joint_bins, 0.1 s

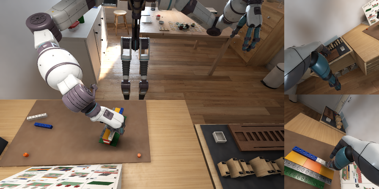R joints 89 36 -86 71 105 -52 -47, 815 -124 123, 0 0 -100, 32 95 0, 5, tips 22 39 155, 24 74 155, 9 54 93. L joints 9 60 45 127 71 -100 14, 453 545 412, 0 0 -100, -100 0 0, 119, tips 21 13 152, 30 -130 154, 6 -130 154. Torso joints 529. Base. Camera 1140 -51 748, -66 9 -74, 6 100 6

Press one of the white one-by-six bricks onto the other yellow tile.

128 129 128 130 127 128 129 19 127 130 127 128 128 128 128 128 128 128 127 129 128 128 128 128 255 128 128 128 128 128 128 128 128 128 128 128 128 128
